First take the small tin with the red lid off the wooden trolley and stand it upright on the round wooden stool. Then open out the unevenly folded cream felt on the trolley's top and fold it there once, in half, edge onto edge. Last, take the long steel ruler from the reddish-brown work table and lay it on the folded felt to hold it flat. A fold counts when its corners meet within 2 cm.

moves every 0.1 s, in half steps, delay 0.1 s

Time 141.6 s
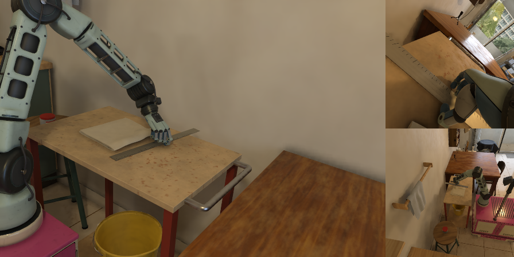C523 R483629512500600500575500434024t513514591i514564591m505537563r492534556l482532550e391517487

R498500499i501495500
Rt500498500i500500501
Rt500502500i500498500m500500499r500500499l501501499
Rt500504500i500497499m500500497r500500497l501500498
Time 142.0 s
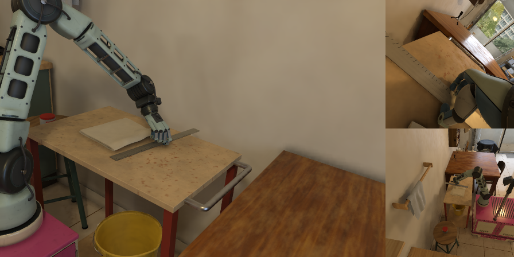C523 R483629512500600500575500434021t513514590i514559591m505537563r492534556l482532550e391517487

hold
Rt501504499i501495499m500500497l501500498
Rm500500497r500500498l501500498
Rr500500498
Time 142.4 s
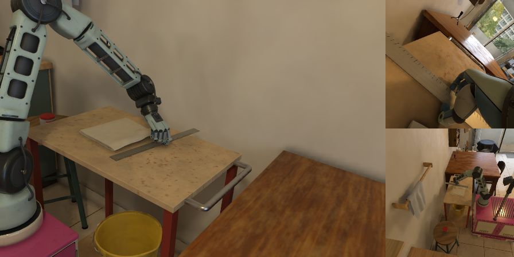C523 R483629513500600500575500434020t513516591i514559592m505537559r492534553l483533548e391517487

Rt500503499m500500497r500500498l500500498
hold
R500492497m500500497r500500498l500500498
R500484497
R500478500
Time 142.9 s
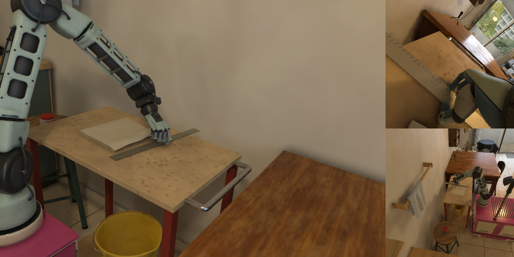C523 R483628512500600500575500434020t514516591i514559592m505537556r492533551l482533545e391517486

R500474500
R498474499
R497476497
R498476499
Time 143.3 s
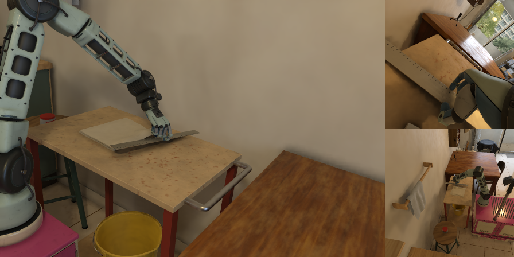C523 R483624512500600500575500434019t514516591i514559592m505537554r492533550l483533545e390515483

R498476499
R498476499
R497478500
hold
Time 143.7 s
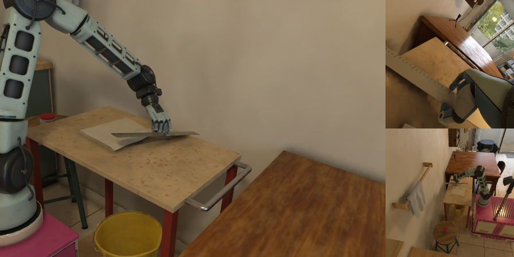C523 R483619512500600500575500434019t514516591i514559592m505537554r492533550l483533545e389514480

R498494499
hold
hold
R498508499
R498518499
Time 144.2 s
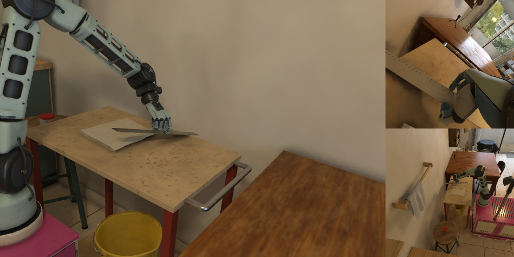C523 R483618512500600500575500434019t514516591i514559592m505537554r492533550l483533545e389514479

R498522499t500505499i500496499m500501500r500501499l500501500
R498522499i500497499
R498518499t501504500i500497501m500500508r500500506l500500506
R498508499t501504501i500497502
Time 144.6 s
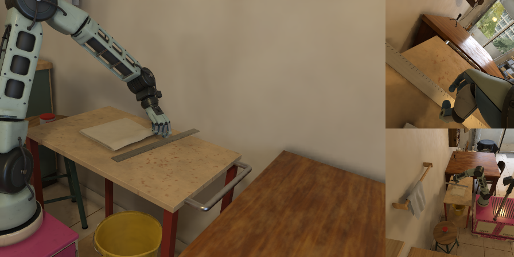C523 R483622512500600500575500434013t514520590i515553590m505537554r492534549l482533544e390515482

Rt501504501i500497502
Rt500504500i500495500l500500501
Rt500504500i501494500m500500501
R498502499t499495500i499509500
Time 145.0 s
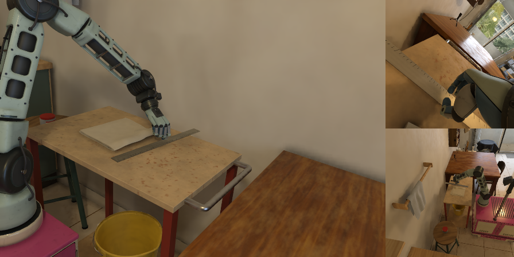C523 R483624512500600500575500434005t515526591i515549592m505537562r492534555l482533550e390515483

R498518499t499486501i498519500
R499526502i498519499
R500516503t499490501
R502502501t499496499
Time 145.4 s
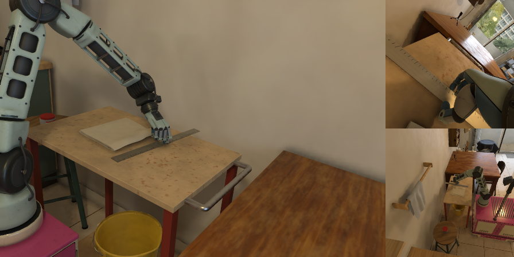C523 R483628513500600500575500434021t514516592i514563592m505537562r492534555l482533550e391517486

hold
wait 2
R498498499
R498504499
R498508499
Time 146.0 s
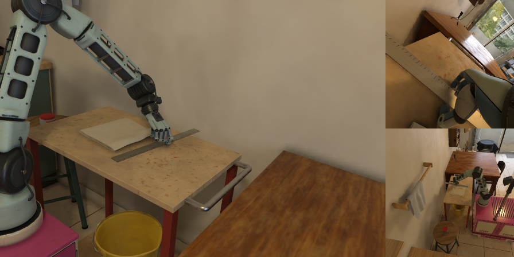C523 R483628513500600500575500434027t513512591i513567591m505537562r492534555l482533550e391517487

R498508499
R498498499
Rt501500500
hold
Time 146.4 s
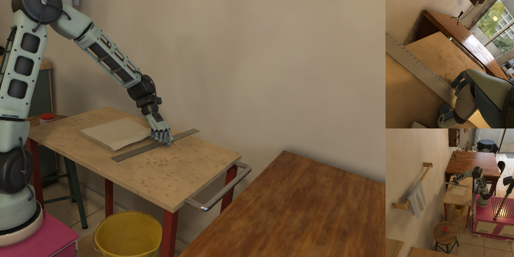C523 R483629513500600500575500434027t513512590i513567591m505537562r492534555l482533550e391517487

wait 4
Ri499499500
Rt500504500i500495500
R500500500
Ri501495500
Rt501502500i500501500
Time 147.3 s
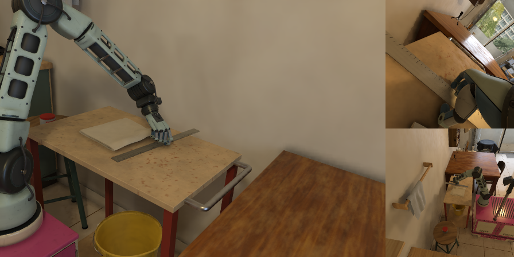C523 R483629513500600500575500434023t513515590i513564591m505537562r492534555l482533550e391517487

Rt501502500
Rt501500500
Rt500499500i500497500m500500499
Rt500501500i501494500m500500497r500500498l500500498
hold
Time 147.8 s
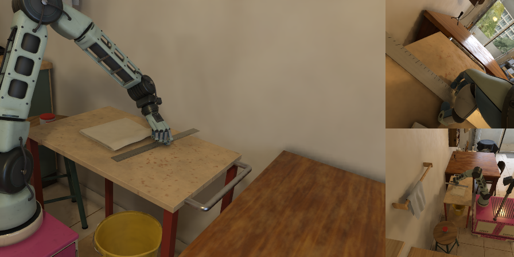C523 R483629513500600500575500434021t514517590i514563591m505537562r492534555l482533550e391517487

R498500499t500503500i501495500m500500497r500500497l501500498
Rt500504499m500500497l501500498
Ri500495499r500500498
Rm500500497r500500498l500500498
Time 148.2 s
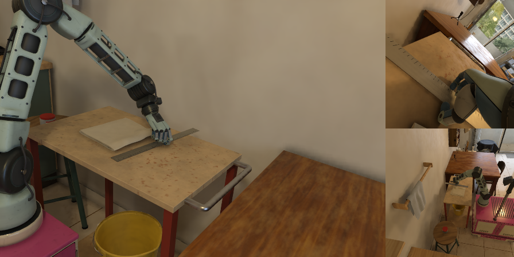C523 R483629513500600500575500434020t514516590i514560591m505537558r492533552l483533548e391517487

R498500499r500500498l500500498
hold
Rm500501498r499501498l500501499
hold
R498498499t500506499i501493498l500501499
R498494499t501510497i502489496r500501499l500501499
R498490499m500500499
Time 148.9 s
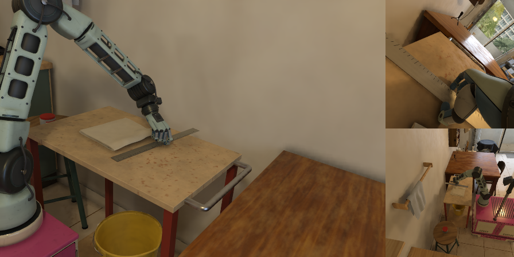C523 R483629513500600500575500434020t514517591i514561591m505538554r491534549l482534545e391517487

R498484499t501511497i502488496r500501499l500501499
R498480499r500501499
R498474499
R498470499
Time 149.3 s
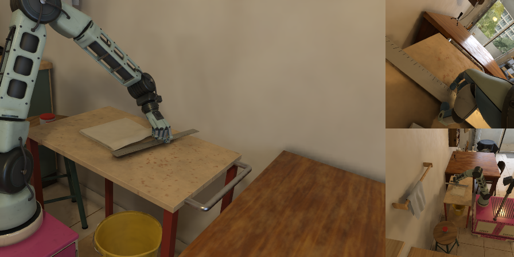C523 R483626513500600500575500434020t514517591i514560592m505538553r492535548l482535544e391516486

R498470499
R498472499
R498470499
R498476499
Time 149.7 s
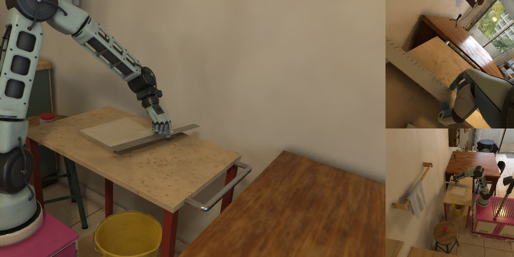C523 R483621513500600500575500434020t514516592i514560592m505538553r492536548l482535543e390515482

R498488499
hold
R498496499
hold
